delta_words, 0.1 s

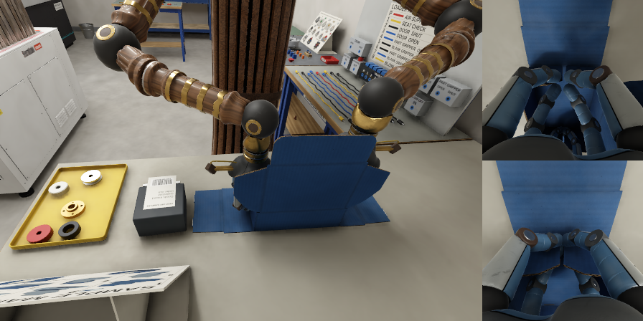R 55 531 434, 0 100 0, 64 0 77, 4, tips 0 -12 175, 10 -1 175, -1 12 176, -10 1 175. L 300 474 459, 0 100 3, 77 2 -63, 14, tips 0 17 178, 17 0 178, 0 -17 177, -16 0 176. Base. Camera 549, 4 64 76, 100 -6 0

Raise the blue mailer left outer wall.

R down 13 tipaway 0 close 4t500516490i474500482m500474481r524498483 L right 1 up 14 near 1 tipaway 0 open 17t500508501i507500500m500491502r491499502 B500500500
